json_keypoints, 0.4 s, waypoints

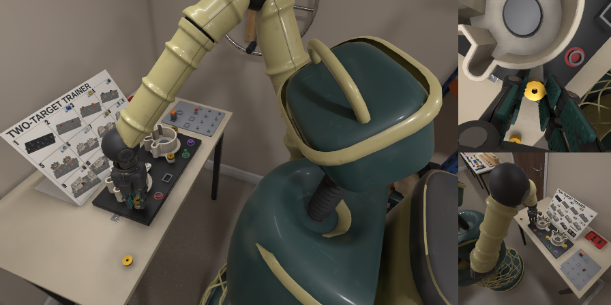R 517 72 77, 0 1 -100, -85 -53 0, 24. Base. Camera 101 324 737, 31 -64 -70, -85 -51 9
{"arm": {"points": [516.7, 70.7, 197.3, 535.4, 83.3, 77.3, 497.6, 59.8, 77.2]}, "base": [0.0, 0.0, 0.000]}

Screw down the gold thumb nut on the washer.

{"arm": {"points": [516.3, 71.5, 198.0, 526.7, 69.7, 78.1, 506.8, 73.4, 78.0]}, "base": [0.2, 0.1, 0.000]}
